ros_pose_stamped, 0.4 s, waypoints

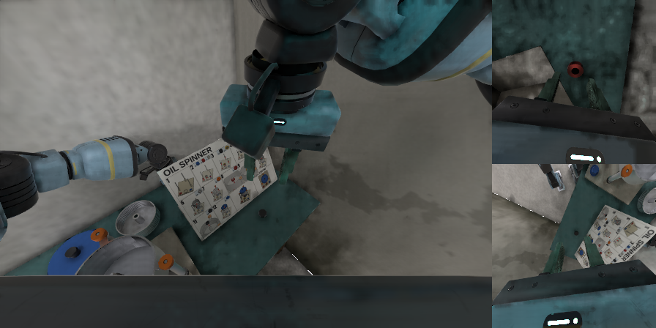R 304 -32 440, 0 1 -100, 15 99 1, 38. L 558 275 50, 5 -20 -98, 98 22 1, 51. Base. Camera 145 0 635, 67 0 -74, 0 -100 0
right_pose: {position: {x: 0.3041, y: -0.0321, z: 0.4400}, orientation: {x: -0.074, y: -0.997, z: -0.003, w: 0.002}}
right_gripper: {position: 0.0383}
left_pose: {position: {x: 0.5581, y: 0.2746, z: 0.0504}, orientation: {x: 0.623, y: 0.775, z: -0.062, w: 0.082}}
left_gripper: {position: 0.0510}
base: {forward: 0.0000, left: 0.0000, turn_left: 0.000}

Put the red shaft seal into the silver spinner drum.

right_pose: {position: {x: 0.3041, y: -0.0322, z: 0.4402}, orientation: {x: -0.074, y: -0.997, z: -0.003, w: 0.002}}
left_pose: {position: {x: 0.5593, y: 0.2766, z: 0.0175}, orientation: {x: 0.626, y: 0.773, z: -0.068, w: 0.081}}
